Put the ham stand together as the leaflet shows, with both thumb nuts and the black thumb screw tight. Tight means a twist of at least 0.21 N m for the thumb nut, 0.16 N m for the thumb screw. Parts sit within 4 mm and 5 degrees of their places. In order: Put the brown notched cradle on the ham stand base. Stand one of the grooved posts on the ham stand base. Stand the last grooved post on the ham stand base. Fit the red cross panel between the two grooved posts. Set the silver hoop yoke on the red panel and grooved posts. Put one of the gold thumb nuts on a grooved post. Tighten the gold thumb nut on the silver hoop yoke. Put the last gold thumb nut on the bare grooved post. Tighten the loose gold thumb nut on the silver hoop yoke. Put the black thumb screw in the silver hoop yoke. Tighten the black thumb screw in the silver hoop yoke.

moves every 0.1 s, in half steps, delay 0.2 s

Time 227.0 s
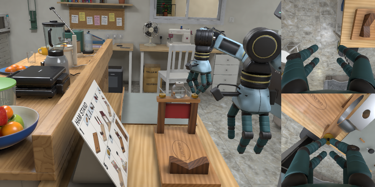C519 R564588527497600495429501571006t519489632i519511632m481511631r481489631e588540596 L564572389501600499496501600046t519531631i519469631m481469631r481531631e632552379

hold
hold
hold
R501508502
R503516503500508500500
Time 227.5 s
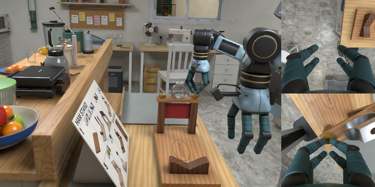C519 R562588528498600494413502549006t519489632i519511632m481511631r481489631e587541597 L564572389501600499496501600046t519531631i519469631m481469631r481531631e632552379

R509516498500546500500e501494498
R514510494500592500500e504484495
R516510488501630498500e503478488
R515510483501648498500t500500499i500499500e501476484
R512510480501654498500e500474479
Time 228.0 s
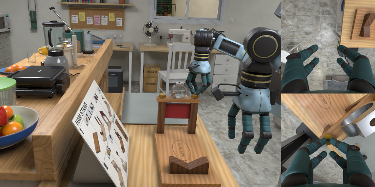C519 R564589527496600494429501571006t519489631i519512631m481511631r481489631e588540597 L564572389501600499496502600046t519531631i519469631m481469631r481531631e632552379

R507510477501656498500i500499500
R502508478501658498500
R498508477501658498500t500500501
R493508481501658498500e501472473
R490506483498650499500i500501501
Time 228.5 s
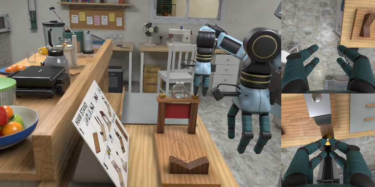C519 R568589521493600500525501597005t519489630i519510630m481511631r481489631e588535593 L564572389501600498496502600046t519531631i519469631m481469631r481531631e631552379

R493498490498612499500t500500501
R497492497498558499500
R505490505499482498500
R511492513500418500500
R513494518500374500500
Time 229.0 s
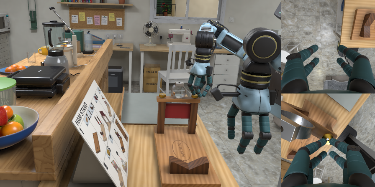C519 R566589516495600504585502553005t519489631i519511631m481511631r481489631e589530589 L564572389501600499496502600046t519531631i519469631m481469631r481531631e631552379

R512498522500354500500e496526522
R509500526500348500500e498528522
R505500526500344500500e498528522
R501500527500344500500e498530520
R495498526500344500500e497530518
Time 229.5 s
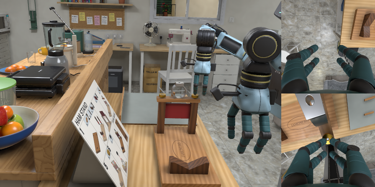C519 R567588522494600500517501599006t519489632i519511631m481511631r481489631e588534593 L564572389501600499496501600046t519531631i519469631m481469631r481531631e631552379

R490498522500344500500e494528513
R486500519500352500500e493526509
R490508514500390500500
R496516507500444500500
R506516500500520500500
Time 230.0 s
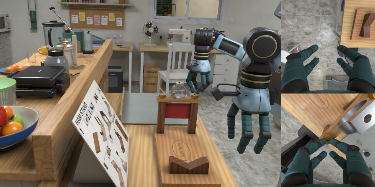C519 R563588527497600494423501564006t519489632i519511631m481511631r481489631e588540596 L564572389501600499496502600046t519531631i519469631m481469631r481531631e632552379

R512510493500584500500
R516508488500626500500
R513508483501648498500t500499500e502476484
R510508480501656498500i500499500e502472480
R506508479501658498500e501470475
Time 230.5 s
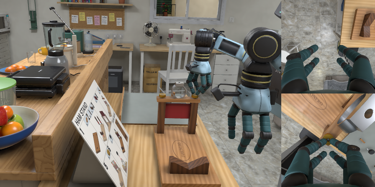C519 R565589526495600495444502583006t518490631i519511631m481511631r481489631e587540597 L564572389501600499496502600046t519531631i519469631m481469631r481531631e632552379

R500508477501658498500e499472475
R496508478501660498500e499472473
R491508481500660500500e499474473
R488506484500652500500e501474475
R490500491500612500500t501500500
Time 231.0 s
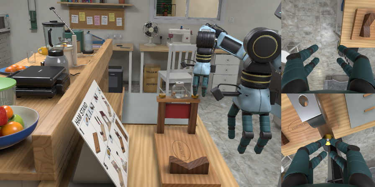C519 R568589520494600502545501589006t518489631i519511631m481511631r481489631e588534592 L564572389501600498496502600046t519531631i519469631m481469631r481531631e631552379

R497492497498558499500
R505490505498482499500
R513490512498418499500
R516494517500376500500
R515498521500356500500e496526520
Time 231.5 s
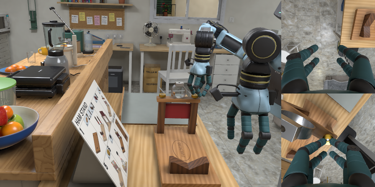C519 R566589517495600504580502560005t519489631i519511631m481511631r481489631e588531590 L563572389501600498496502600046t519531631i519469631m481469631r481531631e631552379

R510500524500348500500t499500500e498526520
R505500526500344500500
R501500527500344500500
R494500527500344500500
R489500524500344500500
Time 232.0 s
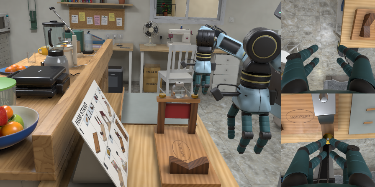C519 R567588523494600498495502600005t518489631i519511631m481511631r481489631e588536594 L564572389501600499496501600046t519531631i519469631m481469631r481531631e631552379

R486500521500352500500e495524509
R490500514500390500500
R495500509500436500500
hold
hold
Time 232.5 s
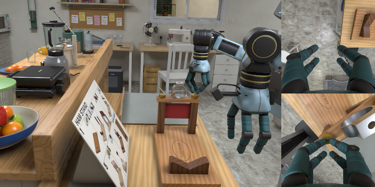C519 R562588528498600494416502555005t518489631i519511631m481511631r481489631e587541597 L563572389501600499496502600046t519531631i519469631m481469631r481531631e632552379

hold
hold
R501508502
R504514501500508500500
R509516496500546500500
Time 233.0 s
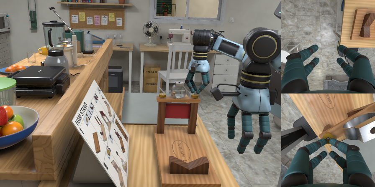C519 R562588528499600494413502549005t518489631i519511631m481511631r481489631e587542597 L564572389501600499496502600046t519531631i519469631m481469631r481531631e632552379

R515510492500592500500
R518508487500630500500i500501500e501482490
R515508483501648498500e502476484
R512508480501654498500t501500501e502472480
R506508479501656498500
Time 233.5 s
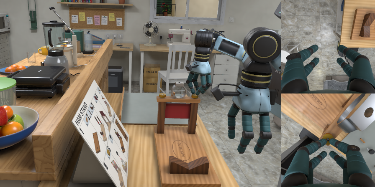C519 R565589526495600495445501583005t518489631i519511631m481511631r481489631e587541597 L564572389501600498496502600046t519531631i519469631m481469631r481531631e632552379

R500508479501658498500t501499501
R495508480501658498500i500500501
R490508483501658498500
R487508486501650498500e501472475
R490500491500612500500
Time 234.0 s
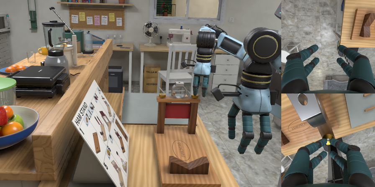C519 R568589520494600501545502589005t518490631i519511631m481511631r481489631e588535593 L564572389501600499496501600046t519531631i519469631m481469631r481531631e631552379

R494492498500558500500i500501501
R505490505500482500500t501499501
R513492512500418500500
R516496517500374500500t499500500
R515498521500354500500t499501499i500500499
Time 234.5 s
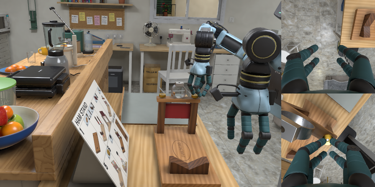C519 R566589517495600504580501559007t519488632i519511632m481511631r481489631e588531590 L563572389501600498496502600046t519531631i519469631m481469631r481531631e631552379

R510500524500348500500e498528522
R505498526500346500500e500526523
R499498527500344500500e499526518
R495498526500344500500e498528516
R489500524500344500500e496530513
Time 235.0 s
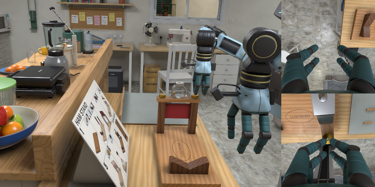C519 R567588523494600498495501600006t518489631i519511631m481511631r481489631e588537594 L564572389501600499496501600046t519531631i519469631m481469631r481531631e631552379

R486502521500352500500e495528509
R489510516500390500500
R495516509500444500500
R506516500500520500500
R512510493500584500500
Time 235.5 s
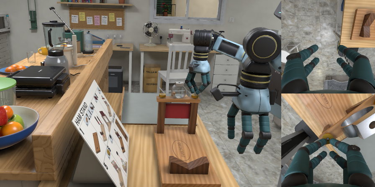C519 R562589528498600494416501555006t518489631i519511631m481511631r481489631e587542597 L564572389501600499496501600046t519531631i519469631m481469631r481531631e632552379

R515508485501626498500
R514508481501648498500i500499501e499476481
R510508478501656498500t501499501e498472479
R505508476501658498500e499470475
R501508475501658498500e497472474
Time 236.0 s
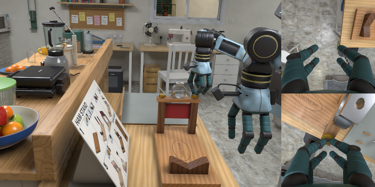C519 R566590525495600496462502593005t518489630i519511630m481511631r481489631e587541596 L564572389501600499496502600046t519531631i519469631m481469631r481531631e631552379

R494508476501658498500i500500501e497474472
R490508478500660500500e499474473
R487506482500652500500t501498501e501476475
R491500489498612499500e501480482
R495492495498560499500i500502502
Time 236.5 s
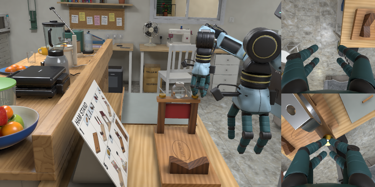C519 R567590518494600503563501578003t519490631i519510630m481511631r481489631e587535591 L564572389501600498496502600046t519531631i519469631m481469631r481531631e631552379

R503490503498490499500t500497502
R511492512500432500500t500498501i500502501
R516494517500392500500t499500500
R515498521500374500500i500500499
R510498522500368500500t500501499
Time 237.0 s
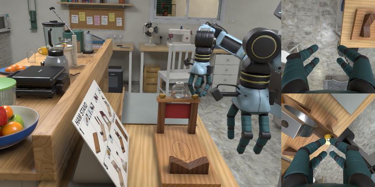C519 R567589517495600504573501568007t519488632i519511632m481511631r481489631e587533590 L563572389501600499496502600046t519531631i519469631m481469631r481531631e631552379

R508500523500366500500t500501499e501524519
R504500524500366500500e501522519
R502498523500372500500e501520517
R501498517500406500500
hold
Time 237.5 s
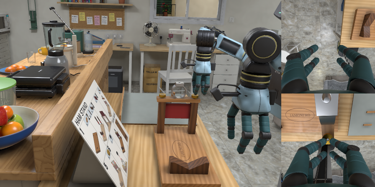C519 R567588524494600498492501600006t519489631i519511631m481511631r481489631e587538594 L564572389501600499496501600046t519531631i519469631m481469631r481531631e631552379

hold
hold
R501500502
hold
R499500502
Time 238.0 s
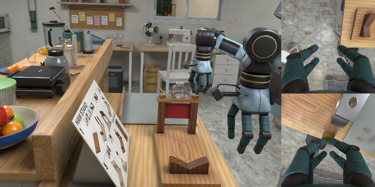C519 R566588525495600496461501592006t519489631i519511631m481511631r481489631e587539596 L564572389501600499496501600046t519531631i519469631m481469631r481531631e631552379

R492500498
R483502493500502500500
R479504492
R477506492500504500500
hold
R492502498
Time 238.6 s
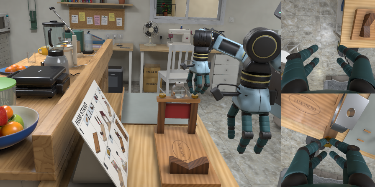C519 R563589524495600497462501592006t519489631i519511631m481511631r481489631e586540594 L564572389501600498496502600046t519531631i519469631m481469631r481531631e631552379

hold
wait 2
Rt500504500i500495500m500495500r500505500
hold
Rt500504500i500495500m500495500r500505500
Rt500501500i500498500m500499500r500501500
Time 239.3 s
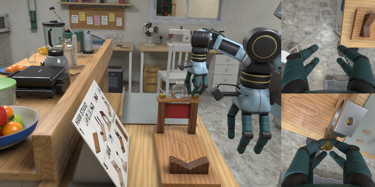C519 R562589524495600497463501593004t519490631i519511631m481510631r481490631e586540593 L564572389501600499496502600046t519531631i519469631m481469631r481531631e632552379

Rt500506497i500489495m500489495r500510495
Rt500515492i500477487m500477487r500523487
R504502501t500522487i500467477m500467477r500533477
Rt500523486i500467475m500466475r500534475
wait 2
Rt500521487
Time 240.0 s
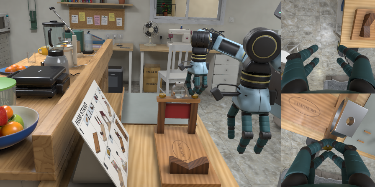C519 R562590523495600497463501593000t519495630i519505631m481505631r481495630e586540593 L564572389501600499496502600046t519531631i519469631m481469631r481531631e632552379

R501500502
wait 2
R501504502
R504508501
R504514501
R502516501500504500500
R501516502500510500500
R501520502500518500500
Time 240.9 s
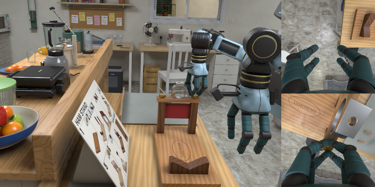C519 R562591523495600497463501593000t519495630i519505631m481505631r481495630e585541593 L564572389501600499496502600046t519531631i519469631m481469631r481531631e632552379

R501522502500528500500
R501524502501536498500
R501524502501542498500
R501524502501544498500
R501524502501546498500
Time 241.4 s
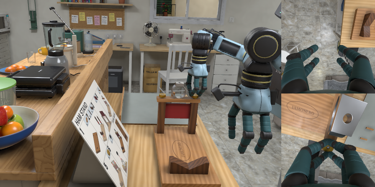C519 R562591523494600497475501597000t519497629i519503630m481505631r481495630e585541593 L564572389501600499496501600046t519531631i519469631m481469631r481531631e631552379

R501524502501546498500i500470477
R501524502501546498500r500532476
R503526503501544498500
R503526503501534498500
hold
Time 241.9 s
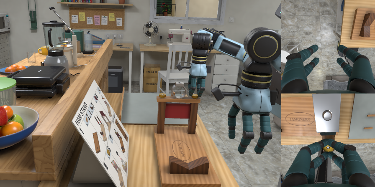C519 R563591522493600499505502600000t519496629i519502629m481505631r481496630e586540593 L564572389501600499496501600046t519531631i519469631m481469631r481531631e631552379

Rm500466474
hold
hold
hold
R503524503499512496500e500502500
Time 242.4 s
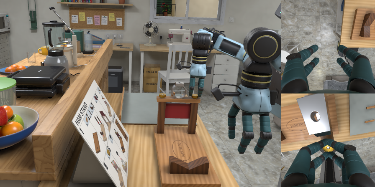C519 R563591522492600500519502598000t519496629i519502629m481506631r481497630e586539593 L564572389501600499496502600046t519531631i519469631m481469631r481531631e631552379

R503524503499520496500
R503524503501528496500
R503524503501530498500
R503524503501524498500
hold
Ri500472479
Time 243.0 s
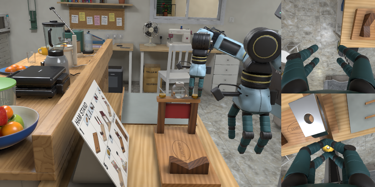C519 R563592522493600500530502596000t519495629i519501628m481507631r481497629e586538593 L564572389501600499496501600046t519531631i519469631m481469631r481531631e631552379

hold
hold
R503512503i500473480m500465475r500529479
R502502501t499515492i500481487m500473483r500521486
R502492501t499502499i500499498m500491495r500503497
R502484501501498498500t499492502i500512503m500505500r500490502
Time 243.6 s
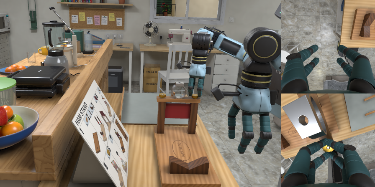C519 R563592522493600501535502594000t520495629i519500628m481507631r481498629e587538593 L564572389501600499496502600046t519531631i519469631m481469631r481531631e631552380

R504482501500482500500t499492502i500513503m500506500r500488502
R503484503500460500500
R503490503500432500500
R501496502500408500500
R501500502500400500500t500499500i500501500
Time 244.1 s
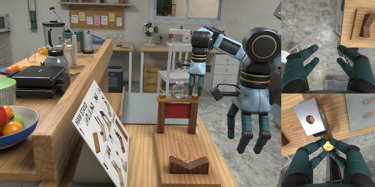C519 R563589522494600500528501596008t518487631i519512631m481512631r481488631e587538592 L563572389501600499496502600046t519531631i519469631m481469631r481531631e631552379

R501504502500406500500e494512500
R501504502500434500500
R503502503500462500500
R503502503
hold
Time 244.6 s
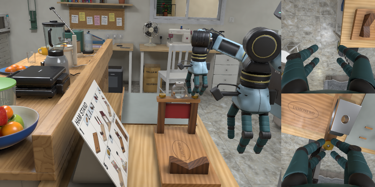C519 R562589523495600497469501595012t518486631i519514631m481514631r481486631e585540592 L563572389501600499496502600046t519531631i519469631m481469631r481531631e632552379

hold
hold
Rt500505500i500495500m500495500r500505500
hold
Rt500505500i500495500r500505500
Rt500505500i500495500m500495500r500505500
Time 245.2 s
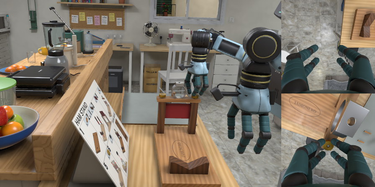C519 R562589523495600497462501593011t518487631i519513631m481513631r481486631e585540593 L564572389501600499496502600046t519531631i519469631m481469631r481531631e632552379

Rt500505500i500495500m500495500r500505500
Ri500495500m500495500r500505500
Rt500506497i500490496m500491496r500509496
R501500502t500515492i500477487m500479488r500522488
Rt500523486i500467476m500468477r500533477
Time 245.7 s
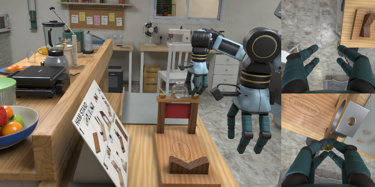C519 R562589523495600497463501593000t518494631i519507632m481506631r481493632e585540593 L564572389501600499496502600046t519531631i519469631m481469631r481531631e632552379

Rt500524485i500465473m500466474r500535474
Ri500465474m500466475
R503502503r500533475
hold
R503508503
R503512503
R503516503
R503520503
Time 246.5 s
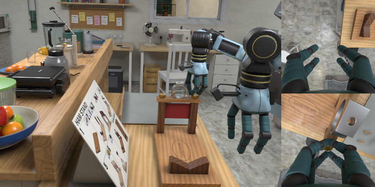C519 R562590523495600497463501593000t518496630i519506631m481505630r481495631e585540593 L564572389501600499496502600046t519531631i519469631m481469631r481531631e632552379

R503526505501504498500
R503530505501510498500
R502532507501520498500t501521488i500464473
R500534506501528496500
R500536506502538494500t501520488
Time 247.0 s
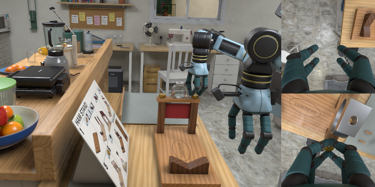C519 R562590523493600496465502594000t518498628i519507631m481505630r481495631e585541593 L564572389501600499496501600046t519531631i519469631m481469631r481531631e632552379

R500536506502546494500
R500534508502550494500
R500534508502550494500
R502534509502538494500
hold
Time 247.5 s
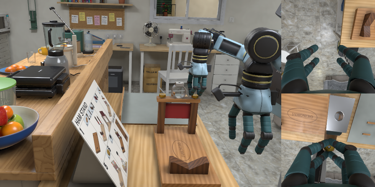C519 R562590522492600497490502599000t517497628i519506631m481506631r481496630e586540593 L564572389501600499496501600046t519531631i519469631m481469631r481531631e631552379

R502534509i500465474m500465474
hold
hold
hold
R502522507t501518490i500469478m500468478r500528479
R502510507t501504497i500486490m500486490r500511491
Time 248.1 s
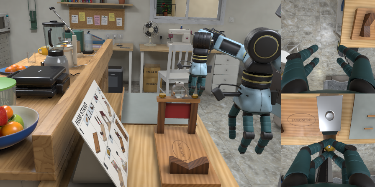C519 R563590522491600497502503600000t517496628i519505631m481506631r481497630e586540594 L564572389501600499496501600046t519531631i519469631m481469631r481531631e631552379

R500500506t501487502i500509499m500508499r500489500
R500490506t501481503i500518500m500517500r500481501
R501480504t501481504
R502474501t501488502
R504478501t501496500
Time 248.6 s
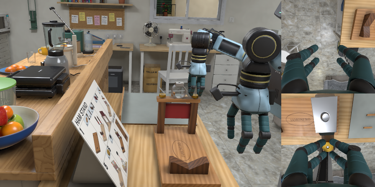C519 R562590523494600498503502600015t518483630i519515630m481515630r481485630e586540593 L563572389501600498497502600046t519531631i519469631m481469631r481531631e631552380

hold
Rt500501500
hold
hold
hold
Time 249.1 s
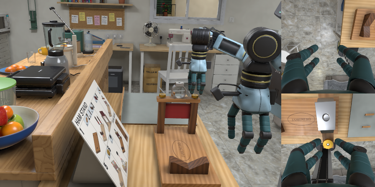C519 R562587523494600499503502600030t519476631i519523631m481523631r481477631e586539593 L564572389501600499496502600046t519531631i519469631m481469631r481531631e632552379

R504480501t500497500i500503500m500503500r500497500
R503458503e508478494
R500440523500498500500
R494438550500494500500
R485466589500488500500
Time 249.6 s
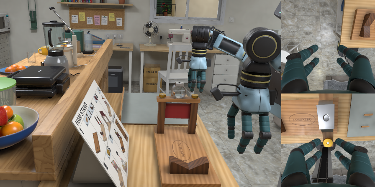C519 R562583523494600499503502600035t519474631i519525631m481525631r481475631e586537592 L564572389501600499496502600046t519531631i519469631m481469631r481531631e632552379

R480504621500482500500
R476536643502476501500
R473554653502474501500
R470560656502470501500e561550586
R468562657502470501500e565548579
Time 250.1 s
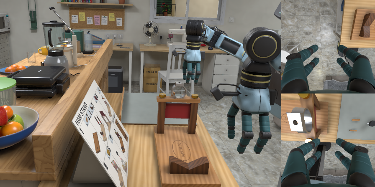C519 R558581542494600498493502600036t519474631i519526631m481526631r481474631e593539604 L564572389501600499496501600046t519531631i519469631m481469631r481531631e631552379

R470562658502468501500e566544569
R470562658502468501500
R470562658502468501500
R470562656502470501500
R471564654504472501500
